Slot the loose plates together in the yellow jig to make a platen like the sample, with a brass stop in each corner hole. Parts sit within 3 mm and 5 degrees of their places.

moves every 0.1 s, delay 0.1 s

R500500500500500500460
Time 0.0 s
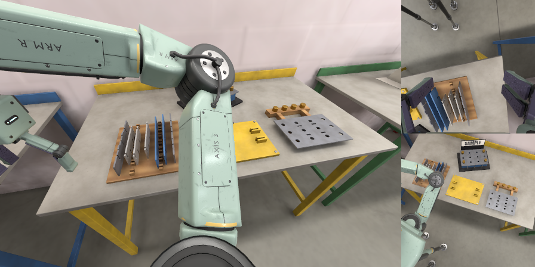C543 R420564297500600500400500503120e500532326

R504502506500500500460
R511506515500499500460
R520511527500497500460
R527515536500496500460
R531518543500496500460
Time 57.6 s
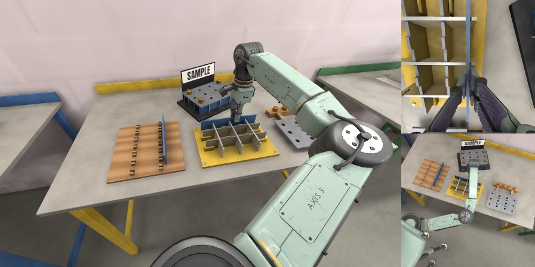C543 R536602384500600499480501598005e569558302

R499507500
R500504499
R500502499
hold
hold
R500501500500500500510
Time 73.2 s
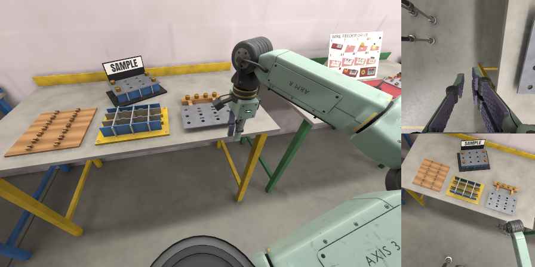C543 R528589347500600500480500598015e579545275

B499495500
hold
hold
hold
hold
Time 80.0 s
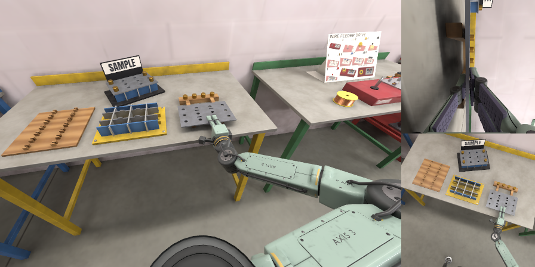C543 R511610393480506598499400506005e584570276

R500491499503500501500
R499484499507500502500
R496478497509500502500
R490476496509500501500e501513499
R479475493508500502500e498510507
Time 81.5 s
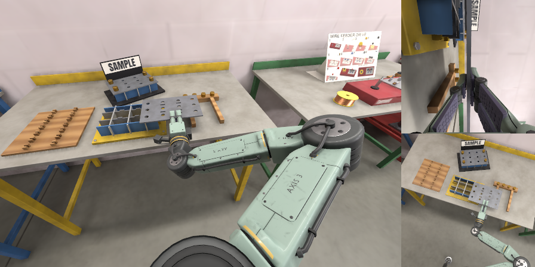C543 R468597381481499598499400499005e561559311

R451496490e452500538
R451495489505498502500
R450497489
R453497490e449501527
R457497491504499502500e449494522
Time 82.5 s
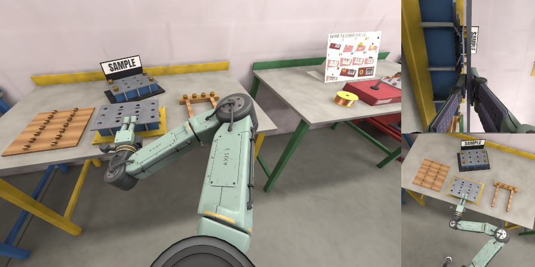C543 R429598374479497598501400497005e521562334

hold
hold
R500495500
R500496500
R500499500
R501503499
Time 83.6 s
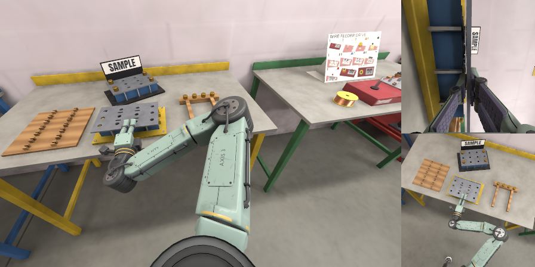C543 R429601373480498598501400498005e520564335

hold
hold
R501503499
R503501491
R504500483498500499500
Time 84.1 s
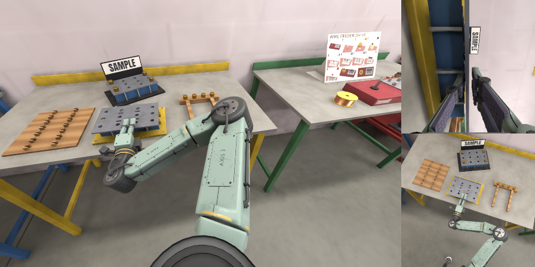C543 R429601373480498598501400498014e520564335

R504500481e497495499
R503499484e497492500
R502500491499500500500e495494499
hold
hold
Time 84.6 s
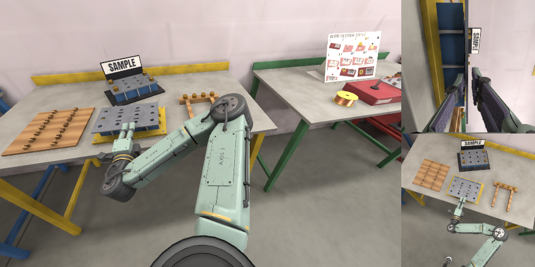C543 R430601366480500598500400500014e519561335

R499499500500500500486
hold
R500500500
hold
hold
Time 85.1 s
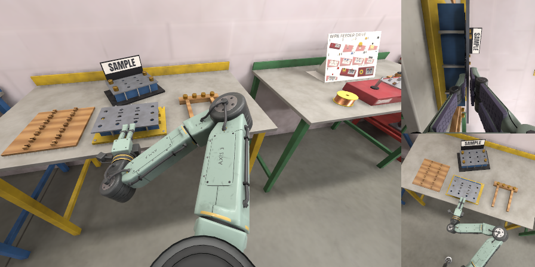C543 R430601366480501598500400501005e519561335

hold
hold
hold
hold
hold
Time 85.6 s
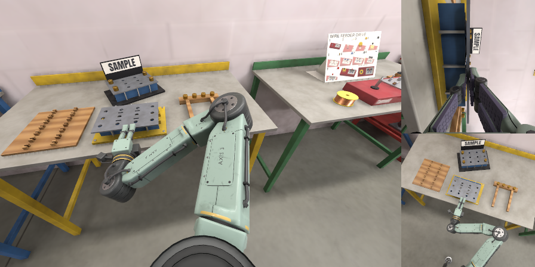C543 R430601366480501598500400501005e519561335

hold
R500498500
R500497500
hold
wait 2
R499498504500500500500
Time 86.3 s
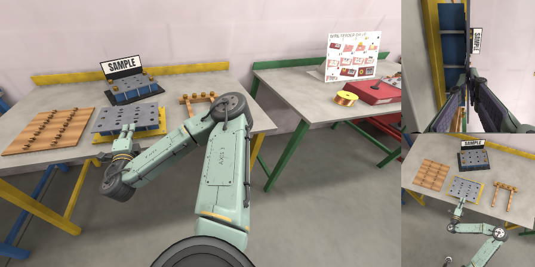C543 R430601366480501598500400501005e519561334

R498498509499500500500
R497498512499500500500
R497499512499500500500
R498499511
R499498509
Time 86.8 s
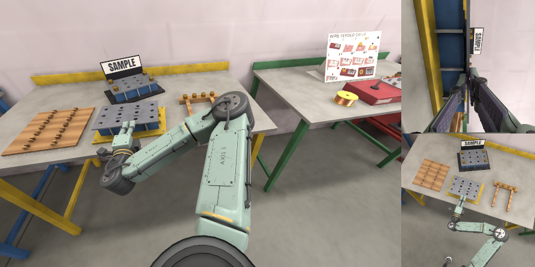C543 R429600371479503598499400503005e520560334

R499498506
R499499504
R500499503
R500500502
R500498502
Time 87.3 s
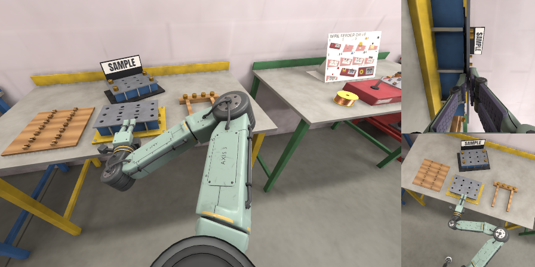C543 R429600373480504598499400504005e520560334

R499499502
R499500501
R500502500502500501500
R500503499
R500504499502500501500
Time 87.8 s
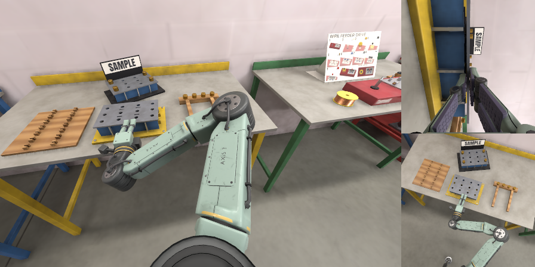C543 R428602373479502598500400502005e520561334

R500501499502500501500
R500500499
hold
hold
R500500500500500500510
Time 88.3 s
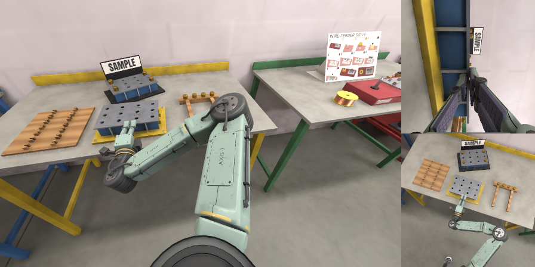C543 R428602373479500598500400500005e519561335

R500500500500500500508
hold
hold
R501500495
R503498485
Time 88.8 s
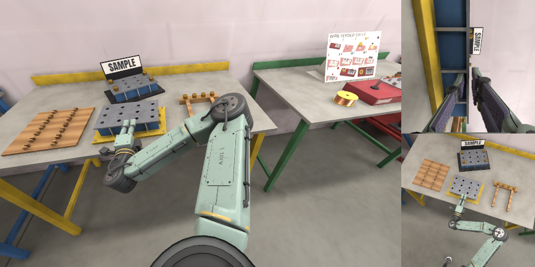C543 R429602373480500598500400500014e519561335

R504488482500500500522
R505472490500501501500
R509466501496505504500
R516476509489512509500e508488495
R521488512485516513500e506494497
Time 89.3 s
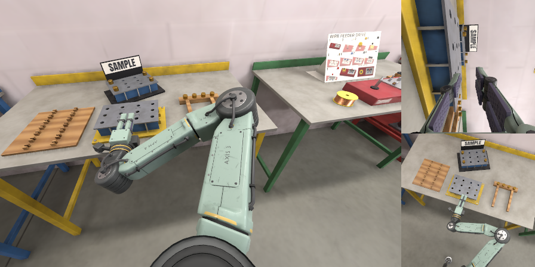C543 R433591369487506599506400507036e522556333

R525492514484518515500e504492496
R526494513484519515500e507494497
R526494513483519515500e508490495
R525496513483518515500e509491494
R526495513483519515500e510489493
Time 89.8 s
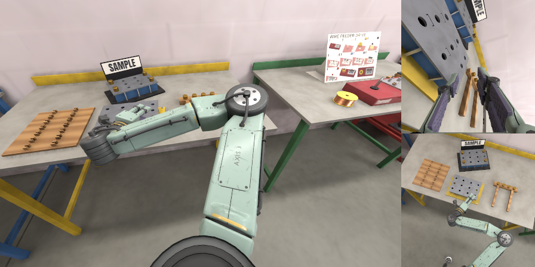C543 R446588376513535593538412528036e527552330

R525496513483519515500e511492494
R525497513483518515500e511497495
R525499513483518515500e511495494
R525500512483518515500e511498495
R525500512483519516500e510504497
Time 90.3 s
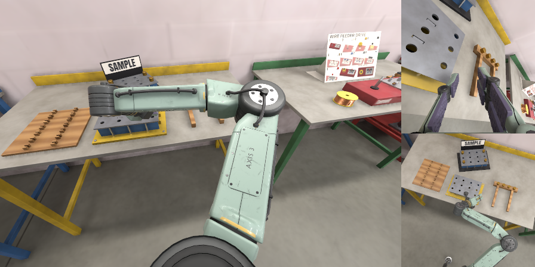C543 R459587383526566570569436534036e532549327

R524501512483518515500e508501497
R524502513483518515500e508498496
R524502512484518515500e508502497
R524504512484519515500e507505498
R524505512483518515500e506500497
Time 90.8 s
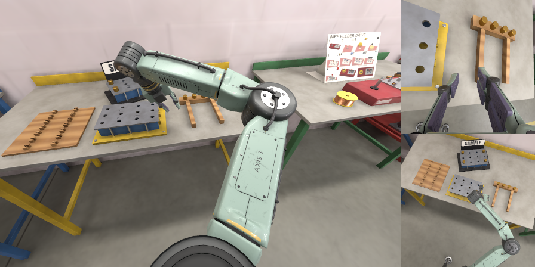C543 R471588389523589538592467521036e536551326

R524504512483518515500e504502499
R522504512485517514500e502508502
R520505511486516513500e501507502
R518505510487514511500e500500500
R515503507490511509500e500500500
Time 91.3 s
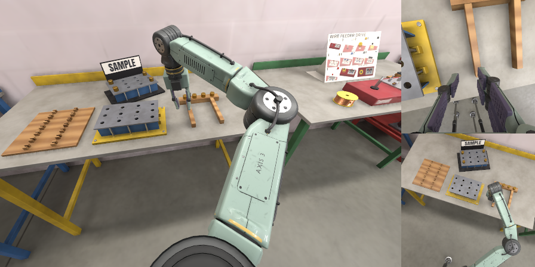C543 R482591395506600508600494498036e537553326

R510502505493508507500e499501501
R506502503496505504500e499503502
hold
hold
R500500500500500500500
